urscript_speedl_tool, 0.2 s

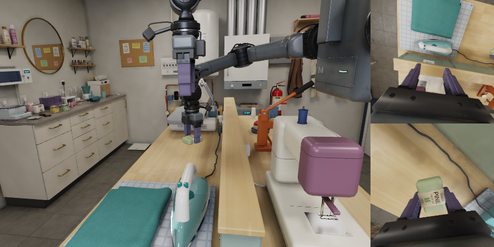R 21 327 996, -1 100 1, 61 1 -79, 55. L 3 61 579, 0 100 0, 16 0 99, 56. Base. Camera 452, -1 25 97, 100 3 0

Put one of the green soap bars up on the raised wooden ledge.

speedl(in_tool([0.053, 0.040, -0.190, -0.01, 0.00, -0.57]), a=5) # right
rq_move(136) # right
speedl(in_tool([-0.001, -0.002, 0.001, 0.00, 0.00, 0.00]), a=5) # left
rq_move(103) # left
set_base([0.000, 0.000, 0.00])
